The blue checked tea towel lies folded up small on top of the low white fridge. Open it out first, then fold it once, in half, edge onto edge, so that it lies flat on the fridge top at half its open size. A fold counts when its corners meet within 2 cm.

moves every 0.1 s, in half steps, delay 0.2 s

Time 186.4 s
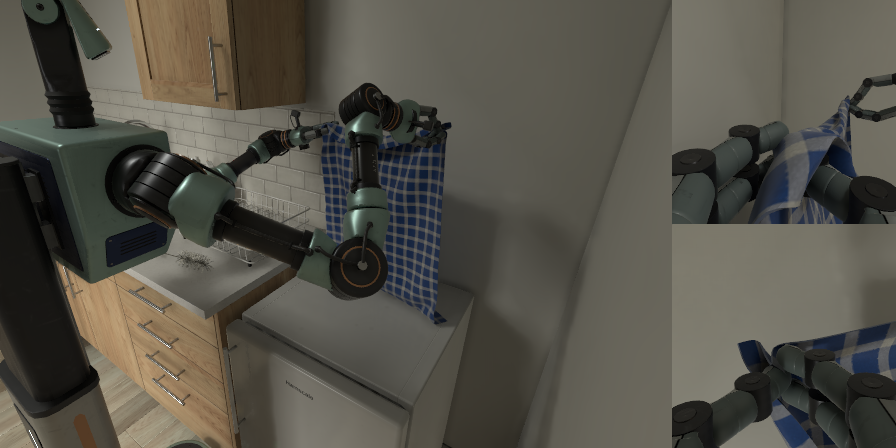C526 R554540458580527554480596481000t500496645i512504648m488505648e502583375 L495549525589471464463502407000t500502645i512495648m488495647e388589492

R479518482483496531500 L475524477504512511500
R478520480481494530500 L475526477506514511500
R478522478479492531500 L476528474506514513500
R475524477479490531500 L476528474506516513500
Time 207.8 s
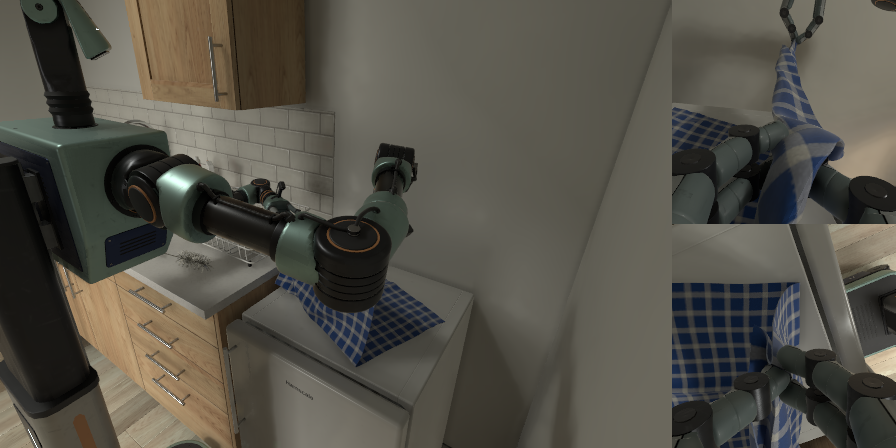C526 R519607422491600503420495440000t500495645i512504648m488503647e499563345 L466616499558514420423478440000t500502645i512494648m488496647e377607487

R530512513504502488500 L532512519498482520500
R531514515506500492500 L530514519500482519500
R533518516507498496500 L532516521500482519500
R536520517508498497500 L532518519500480519500
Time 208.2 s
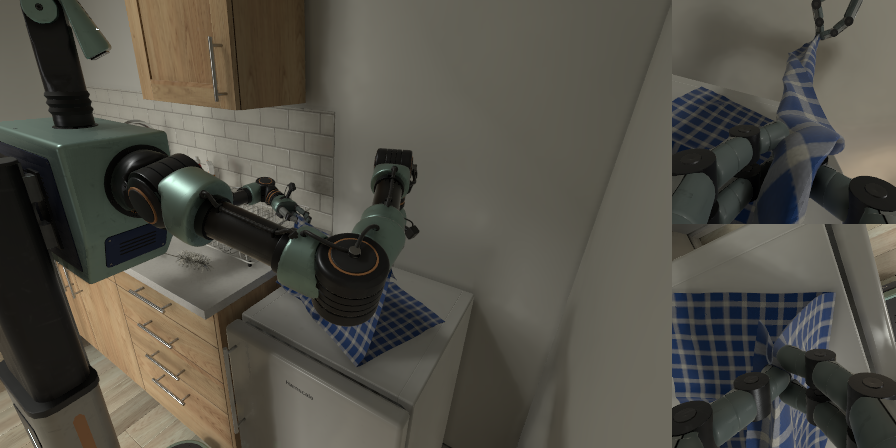C526 R526610425502600507419506442000t500495645i512504648m488503647e499570348 L473620503564522427434467432000t500502645i512495648m488496647e379603489

R531520517506500498500 L527518518502480518500
R518510509504500499500 L514510510
R503502503 L503500503501496504500
hold
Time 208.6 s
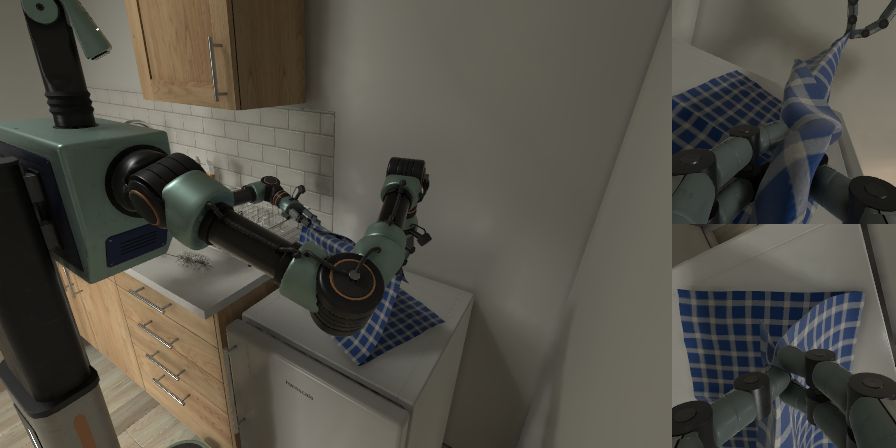C526 R534614429503599511420509441000t500495645i512504648m488504647e498581354 L481624507570531436448460425000t500502645i512495648m488496647e382600489

hold
hold
L496498499
R499498498
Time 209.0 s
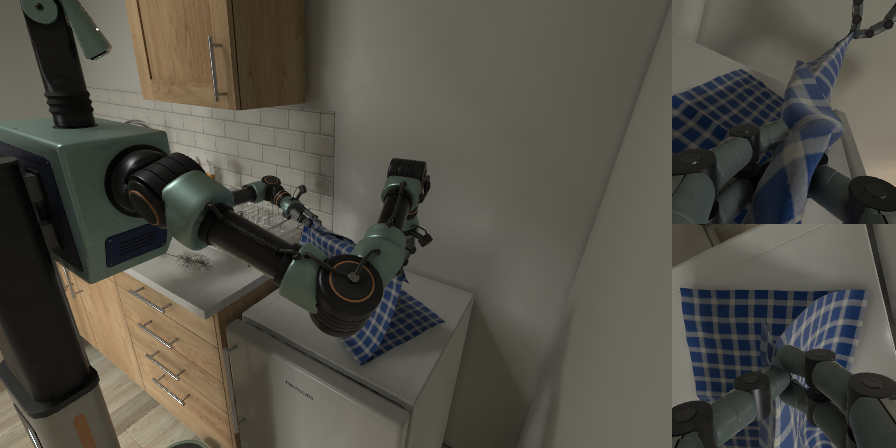C526 R534614429503599512420510441000t500495645i512504648m488504647e498582355 L481624507570532436449459424000t500502645i512495648m488496647e382600489

hold
hold
R497496497
hold
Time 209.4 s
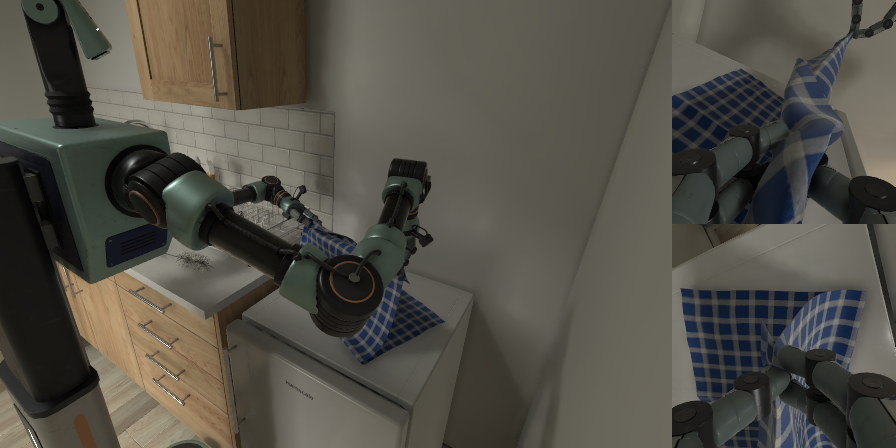C526 R534615429503599512420510441000t500495645i512504648m488504647e498582355 L481624507570532436449459424000t500502645i512495648m488496647e382600489

hold
hold
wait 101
R476482487500502513500 L476482487497506491500
R459468478501502527500 L455468475494512483500
